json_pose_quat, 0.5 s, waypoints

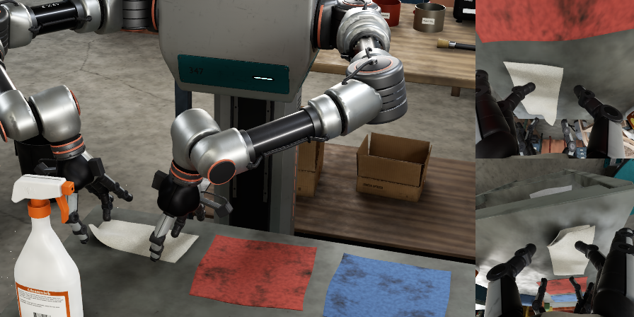R 590 -139 816, 3 27 -96, -99 10 0, 64, tips 0 -40 145, 23 97 134, 0 41 146, -23 97 134. L 607 12 816, -3 -27 -96, 99 -11 0, 63, tips 0 41 145, 23 -100 131, 0 -40 147, -23 -100 131. Camera 1758 457 1604, -86 -23 -45, -27 96 1
{"right": {"position": [0.590, -0.139, 0.816], "rotation": [0.102, -0.663, 0.736, 0.092], "gripper": 0.064, "thumb": [0.000, -0.040, 0.145], "index": [0.023, 0.097, 0.134], "middle": [0.000, 0.041, 0.146], "ring": [-0.023, 0.097, 0.134]}, "left": {"position": [0.607, 0.012, 0.816], "rotation": [0.092, 0.736, 0.662, -0.105], "gripper": 0.063, "thumb": [0.000, 0.041, 0.145], "index": [0.023, -0.100, 0.131], "middle": [0.000, -0.040, 0.147], "ring": [-0.023, -0.100, 0.131]}}

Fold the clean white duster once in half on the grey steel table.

{"right": {"position": [0.624, -0.136, 0.804], "rotation": [0.104, -0.658, 0.740, 0.093], "gripper": 0.067, "thumb": [0.000, -0.043, 0.145], "index": [0.023, 0.103, 0.128], "middle": [0.000, 0.042, 0.146], "ring": [-0.023, 0.103, 0.128]}, "left": {"position": [0.639, 0.000, 0.804], "rotation": [0.093, 0.741, 0.657, -0.104], "gripper": 0.067, "thumb": [0.000, 0.043, 0.145], "index": [0.023, -0.103, 0.129], "middle": [0.000, -0.042, 0.146], "ring": [-0.023, -0.103, 0.129]}}
